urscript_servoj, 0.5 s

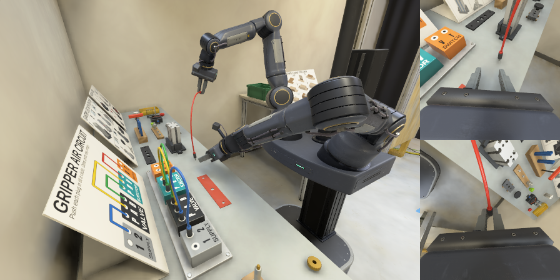R joints 31 0 25 102 136 -74 -39, 378 -412 287, 6 -39 -92, 67 -67 32, 12. L joints 1 68 38 104 31 -20 87, 486 -169 58, 39 -71 -59, -88 -48 0, 40. Torso joints 495. Base. Camera 772 477 468, -40 -81 -42, -89 45 -4
servoj([0.5492, -0.0055, 0.4425, 1.7784, 2.3755, -1.2875, -0.6774]) # right
rq_move(226) # right
servoj([0.0252, 1.1954, 0.6708, 1.8110, 0.5400, -0.3483, 1.5208]) # left
rq_move(161) # left
set_torso([0.495])
set_base([0.000, 0.000, 0.0000])

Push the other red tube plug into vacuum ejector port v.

rq_move(254) # right
servoj([-0.1740, 1.2397, 0.6030, 1.7213, 0.7399, -0.4406, 1.5592]) # left
set_base([0.000, 0.000, -0.0001])
